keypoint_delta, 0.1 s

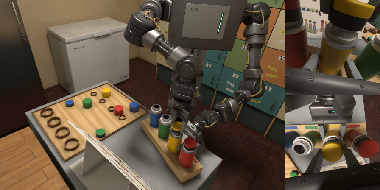R 174 590 617, 0 100 0, 62 0 -78, 50. L 176 695 618, -83 37 -42, -45 0 89, 58. Base. Camera 1550, 2 57 82, 100 -3 0

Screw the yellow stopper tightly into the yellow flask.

R500505499506500493494500509 L500500500504500491495500509 B500500500
